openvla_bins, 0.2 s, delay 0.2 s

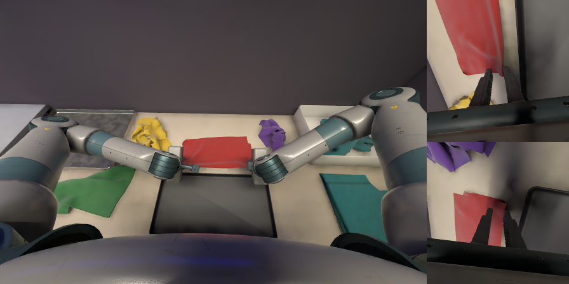R 171 103 700, 2 10 99, -3 99 -10, 24. L -139 96 707, 2 11 99, -3 99 -11, 24. Base. Camera 679, 0 -57 -82

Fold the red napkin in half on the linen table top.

128 113 115 107 128 128 48 128 113 115 106 127 129 48 128 128 128
